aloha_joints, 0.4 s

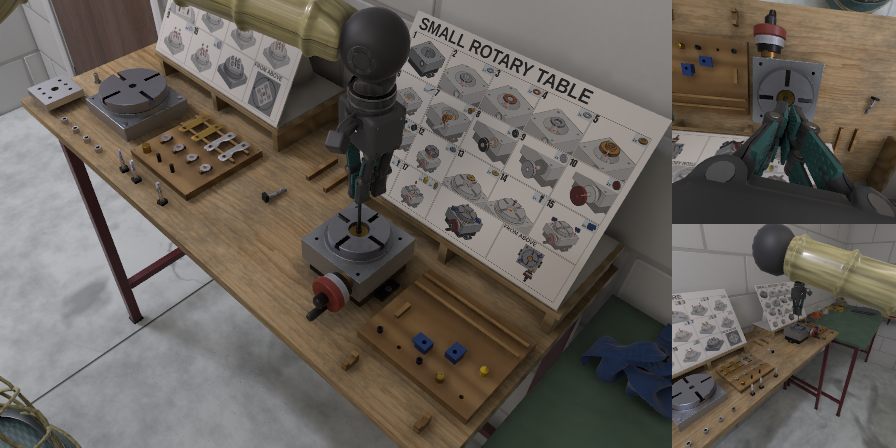R joints 107 -18 -77 95 -105 81 122, 724 -542 1042, 0 0 -100, 27 96 0, 4. Torso joints 654. Base. Camera 181 -946 1650, 53 45 -71, 65 -76 0
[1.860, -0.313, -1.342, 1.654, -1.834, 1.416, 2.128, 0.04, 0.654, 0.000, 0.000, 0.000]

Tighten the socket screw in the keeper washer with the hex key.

[1.856, -0.314, -1.345, 1.656, -1.830, 1.419, 2.194, 0.00, 0.654, 0.000, 0.000, 0.000]
